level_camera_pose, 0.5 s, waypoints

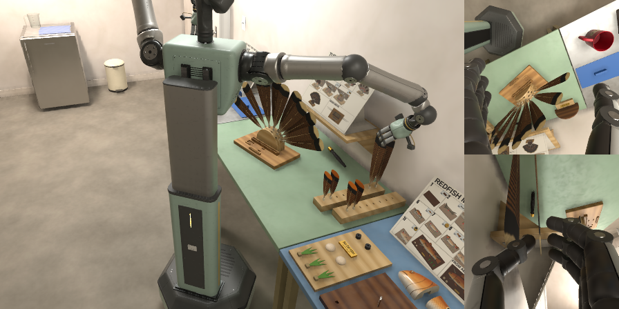R 672 802 1376, -25 78 57, -93 -2 -38, 14, tips 0 -17 145, 23 15 146, 0 15 146, -23 15 146. L -160 557 1944, 0 100 -1, 15 0 99, 126, tips 0 76 145, 23 -74 147, 0 -74 147, -23 -74 147. Base. Camera 1120, 1 54 84, 100 -1 0
R668701594475578557407498462014t500500500i500500500m500500500r500500500 L460639736500600499515500599126t500500500i500500500m500500500r500500500 B500500500

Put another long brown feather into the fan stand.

R668701594475578557407498462004t500505500i500496500m500495500r500496500
